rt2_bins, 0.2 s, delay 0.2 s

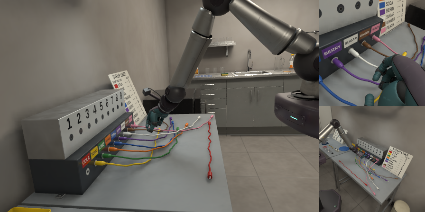R 618 -229 95, 43 8 -90, 25 -97 3, 15, tips 17 26 107, 17 68 107, 7 44 74, -10 40 66, -21 39 60. Base. Camera 486 750 416, 7 -97 -21, -100 -6 -7

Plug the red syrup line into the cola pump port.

0 101 156 130 126 132 155 214 128 128 128 128 128 128 128 128 128 128 128 128 128 128 128 128 128 128
